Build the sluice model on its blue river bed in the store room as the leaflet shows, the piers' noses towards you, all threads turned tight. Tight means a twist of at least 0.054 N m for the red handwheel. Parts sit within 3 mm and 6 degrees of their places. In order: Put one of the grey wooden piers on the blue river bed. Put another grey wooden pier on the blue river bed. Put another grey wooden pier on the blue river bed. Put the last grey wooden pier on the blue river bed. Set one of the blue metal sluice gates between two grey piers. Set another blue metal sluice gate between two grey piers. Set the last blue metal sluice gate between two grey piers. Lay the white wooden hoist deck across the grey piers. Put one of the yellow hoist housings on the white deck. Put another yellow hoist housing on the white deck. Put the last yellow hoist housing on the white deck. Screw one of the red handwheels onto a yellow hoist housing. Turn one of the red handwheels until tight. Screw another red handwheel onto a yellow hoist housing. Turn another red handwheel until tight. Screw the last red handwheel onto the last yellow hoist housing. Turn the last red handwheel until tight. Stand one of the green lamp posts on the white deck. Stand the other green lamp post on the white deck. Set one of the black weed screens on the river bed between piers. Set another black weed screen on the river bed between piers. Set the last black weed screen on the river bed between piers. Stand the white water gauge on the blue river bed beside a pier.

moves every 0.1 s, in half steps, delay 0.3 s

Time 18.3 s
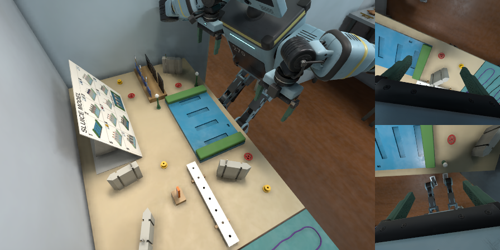C552 R526629463500600501442500582110e479608513 L574630366500600500558500419110e651583374

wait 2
L502500499
L506500498500498500500
L508498494501496502500
L512498493501494502500e514504503
L517498493501492502500e518504506
L520498491502492504500e522506506
L522500491502490504500e526512504
L524500490503488503500e525514502
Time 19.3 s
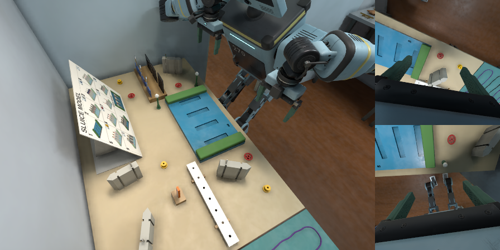C552 R526629463500600501442500582110e479608513 L576630365499600500560501420110e653584374

L526502489503488503500e528516503
L528504490504488505500e530520504
L529506492504488505500e530524504
L527506493506488504500e530524504
L525508493507488506500e529528503
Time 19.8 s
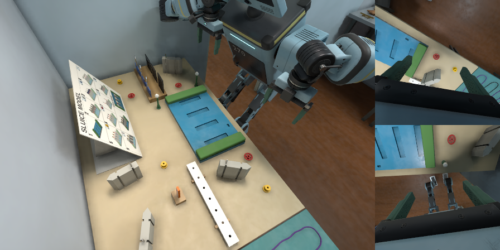C552 R526629463500600501442500582110e479608513 L583630362495600502568505427110e660587376

L524512496508488508500e529534503
L522514499509488507500e527536502
L520516500509490507500e522538499
L514518503511490506500e518542497
L509520505511492506500e513544494
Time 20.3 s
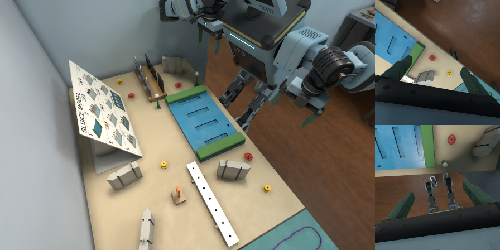C552 R526629463500600501442500582110e479608513 L590632360489599507575513436110e669596376

L503520507511494506500e510546493
L498520512511496506500e505548491
L493520514511498506500e497548488
L487520516511500506500e493544488
L480518519511502504500e485542485
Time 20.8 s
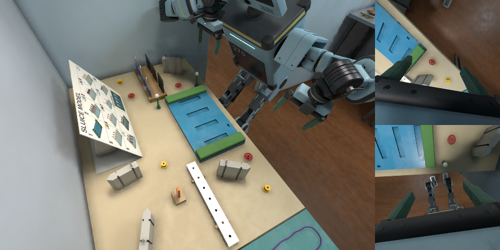C552 R526629463500600501442500582110e479608513 L593637361481597516579525444110e673608375

L475514522509504505500e478540479
L473512523508506503500e474540481
L470510526507508501500
L464506528505508502500e462534477
L462504529504510500500
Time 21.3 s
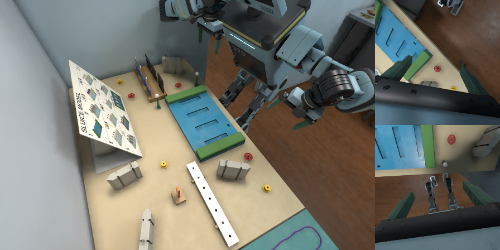C552 R526629463500600501442500582110e479608513 L589642366476594526577534447110e671620372

L465496530502512499500
L464498533500512500500e462490483
L465494530497512499500e470470487
L467490534497512497500e463476485
L467488534494512496500e454482485
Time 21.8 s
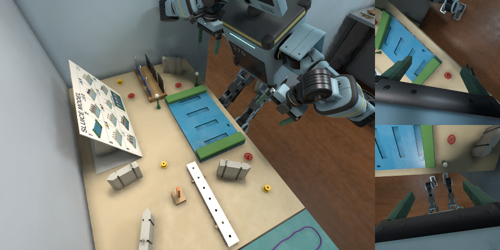C552 R526629463500600501442500582110e479608513 L579643374478592533572537442110e658631365

L469488529492512497500e455484487
L472488527491510495500e456482488
L479486527489510494500e457480490
L480486524487510495500e462474492
Re500502500 L482486523489508494500e465470495
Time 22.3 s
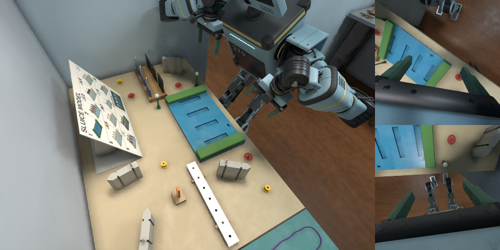C552 R526629463500600501442500582110e479608513 L570641383485594530566532432110e647625362

Re500500500 L485486520489506494500e469468498
L487486516487506495500e470468500
L489488516487506495500e472470501
L490488513488504497500e477468503
L492488512488504497500e480468504
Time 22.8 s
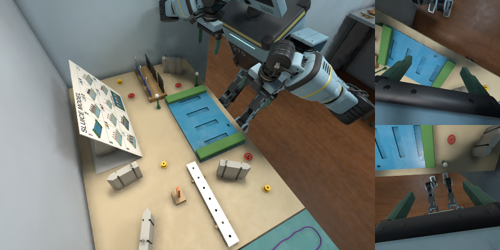C552 R526629463500600501442500582110e479608513 L565637390493598520562520424110e636617360

L495488509488504497500e480472504
L496492506489502496500e486476504
L496492506490500498500e489476505
L498492505492500497500e491480504
L497494503495502498500
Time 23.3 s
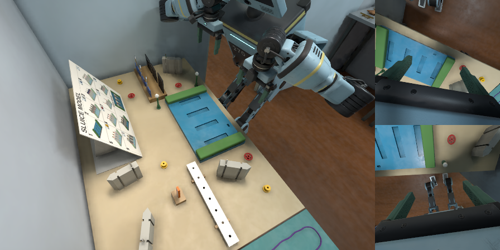C552 R526629463500600501442500582110e480608513 L563633393497600508558508419110e629609361

L499496503496502500500
L499496503496500500500
hold
L500500500
hold
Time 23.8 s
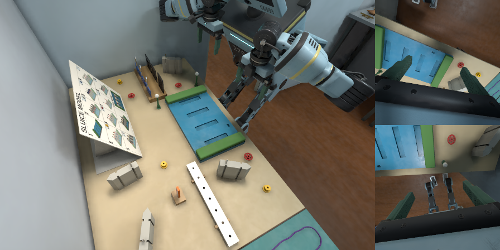C552 R526629463500600501442500582110e479608513 L562632395500600501558501418110e627605362

hold
hold
hold
B503503499
B506507497
B510511496
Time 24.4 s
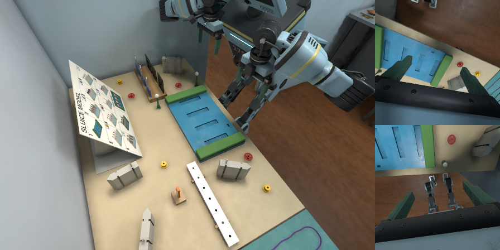C552 R526629463500600501442500582110e479608513 L562631395500600500558500419110e626604362

B514516495
B518520493
B521523492
B524526491
B526529490
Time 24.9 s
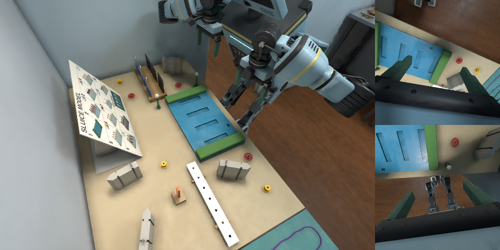C552 R524629456500600500443500582110e479608508 L559631388500600500557500418110e624604355

B528531488
B530533488
B532535488
B533536487
B533536487
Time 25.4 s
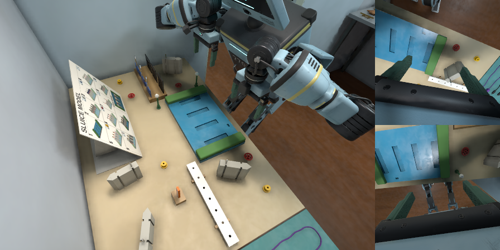C552 R520629438500600501447500585110e476608493 L552631369500600500554500416110e616604335

B533536487
B533536487
B532536487
B530534488
B528532489
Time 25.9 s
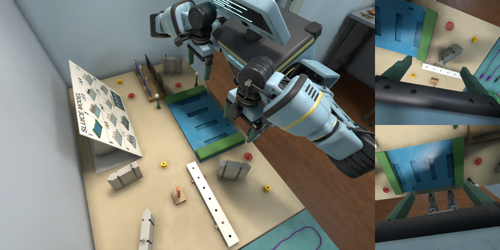C552 R513629416500600501451500587110e472608472 L541631345500600500549500413110e603604308

B527529490
B524526490
B521523491
B518521493
B515517495
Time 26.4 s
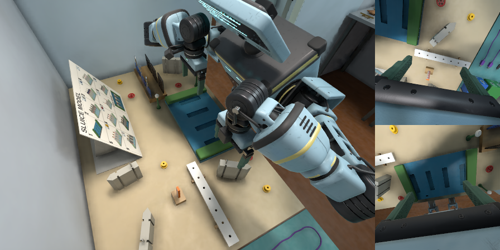C552 R506629396500600501455500589110e468608454 L531632324500600500546500411110e591604284

B511512496
B507508497
B503504498
hold
hold
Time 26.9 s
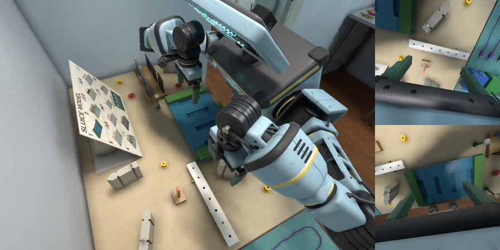C552 R502629386500600501457499590110e465608444 L525632313500600500543500410110e584604270

hold
hold
hold
hold
hold
hold
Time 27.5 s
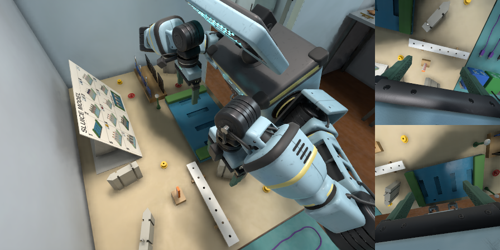C552 R502629386500600501457500590110e464608443 L525632313500600500543500410110e583604269

R500502500 L500502500
Re499496503 Le504494498
Re500492504 L500502500e506486499
Re499490507 Le508482499
R499504498e499490507 Le506482499
R499502498e499484509 Le508480499
Re500486511 Le508480499
R498500501e502484510 Le508474499
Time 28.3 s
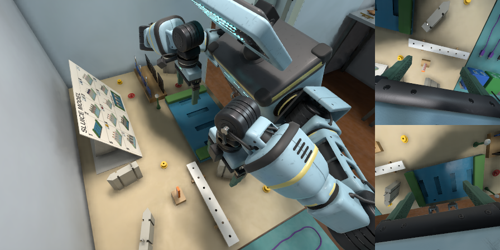C552 R502629386500600501457500590110e464607444 L525632313500600500543500410110e584602269

Re503482512 Le509472501
Re503482512 Le509474501
R500500500e504482509 Le507476501
Re503486507 L500500500e505480502
R500498500e502486506 L500496500e503482501
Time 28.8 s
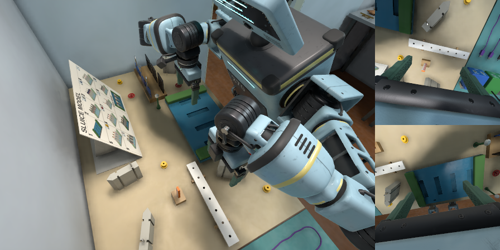C552 R502629386500600501457500590110e465602446 L525632313500600500543500410110e586595269

R500498500e502492504 Le503490501
hold
hold
hold
hold
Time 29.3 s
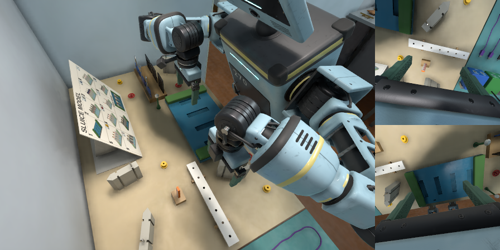C552 R502629386501600501457500590110e466598448 L525632313500600500543500410110e588590269

hold
R500486500e501478506 L491500495500508500500
R499472503e503454512 L482502488500516500500
R493472514e502450525 L469506478500530500500
R486480528e499458544 L457508471500546500500
R476496550e500462570 L446512465500556500500
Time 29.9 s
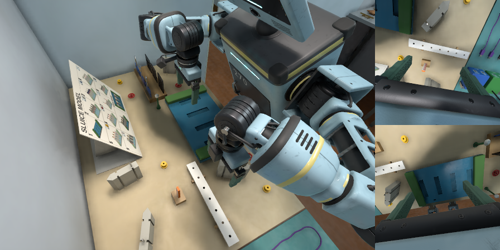C552 R502628386501600501457500590110e466596449 L525632312500600500541500409110e588590269

R465514571e497486595 L437512460500562500494
R458524585498500501500e498514607 L436516458500566500500
R456526591 L437518460501566502489
R456526591 L436518458499564503500
R457526588 L436520458498564501492
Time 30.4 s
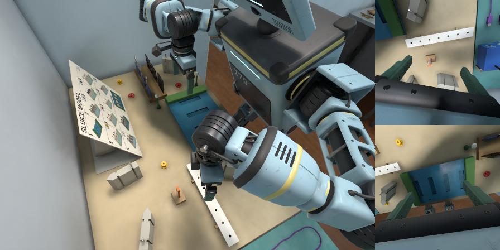C552 R497625396500600501457500590110e466586465 L512634304500600500498500400109e580591270

R458526585e529524598 L436524458498564501500
R460524580e535518592 L436526458499564503491
R473518559501500502500 L436528458501566502500
R483510536 L436530458500566500489
R491504515 L436532458498564501500
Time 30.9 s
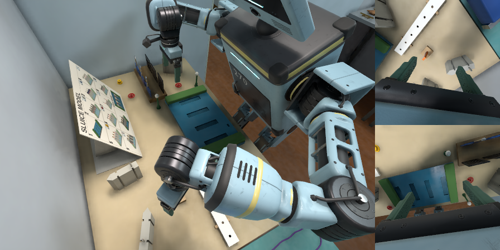C552 R485632421500600500457501590110e470595495 L494640292500600500440500420090e568595274

L436532458499564503490
L442530462499558503500
L449526467499550503496
L464520476499536503500
L477512486498522501500
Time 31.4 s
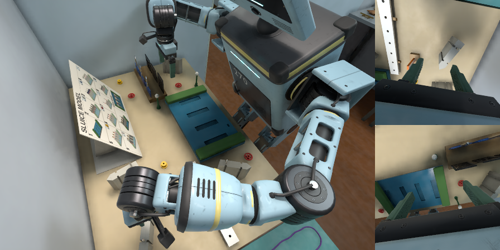C552 R481635430500600500457500590110e475597505 L477649281501600501405501470060e554599282

L488504492498510501500
hold
hold
hold
L503512501
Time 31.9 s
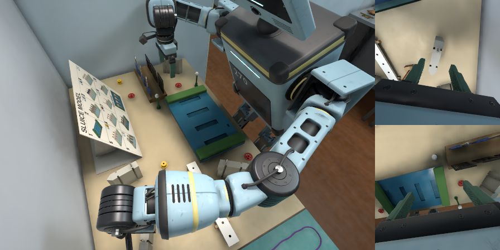C552 R481635430500600500457500590110e475597505 L468653275500600500400500500056e544601290

L505526502e509506492
L505548502e506516493
L503562501502500499500e502528499
L503568501
L500562500
